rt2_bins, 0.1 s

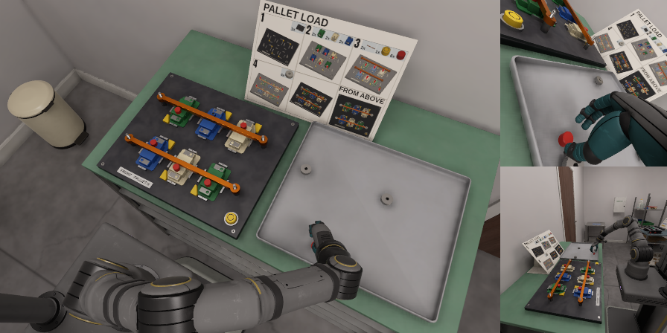R 379 -333 43, 0 0 -100, 87 50 0, 30, tips 13 18 105, 20 61 106, 5 61 105. Base. Camera 162 -325 869, 36 26 -90, 47 -88 -7

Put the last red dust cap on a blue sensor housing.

0 128 127 124 128 128 128 176 128 132 128 128 126 128 128 126 128 128 128 128
